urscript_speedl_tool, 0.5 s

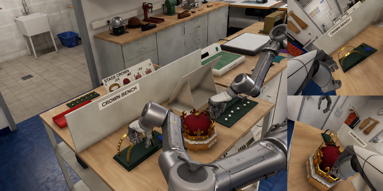R 290 797 1073, -15 99 1, -99 -15 6, 0, tips 18 46 134, 18 58 135, 7 49 68, -11 46 60. L -80 696 800, 0 100 0, 67 0 -74, 34, tips 14 -26 134, 25 -75 135, 7 -75 135, -11 -76 131. Base. Camera 1797, -6 50 86, 99 11 0

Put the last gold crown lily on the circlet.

speedl(in_tool([-0.001, -0.003, 0.012, 0.00, 0.00, 0.00]), a=5) # right
rq_move(255) # right
set_thumb([-0.004, -0.024, 0.018]) # right
set_index([-0.006, 0.024, 0.022]) # right
set_middle([0.000, 0.000, 0.000]) # right
set_ring([0.000, 0.000, 0.000]) # right
speedl(in_tool([0.000, 0.000, 0.000, 0.00, 0.00, 0.00]), a=5) # left
rq_move(172) # left
set_thumb([0.000, 0.000, 0.000]) # left
set_index([0.000, 0.000, 0.000]) # left
set_middle([0.000, 0.000, 0.000]) # left
set_ring([0.000, 0.000, 0.000]) # left
set_base([0.000, 0.000, 0.000])
